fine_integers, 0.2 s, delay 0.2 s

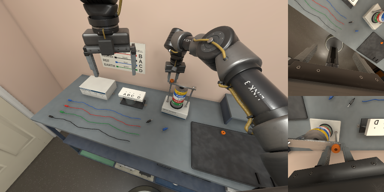R 702 -240 280, 0 0 -100, 17 99 0, 34. L 453 59 529, 0 0 -100, 0 -100 0, 110. Base. Camera 131 -7 740, 69 -6 -72, -9 -100 0
70243,-24012,27976,-2674,-31274,58,3444,45321,5910,52876,-31407,-4,16,11000,0,0,0

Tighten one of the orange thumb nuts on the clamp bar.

70268,-24021,28054,12842,-28622,-33,3444,45336,5952,52917,-31409,-11,12,11000,2,-2,2
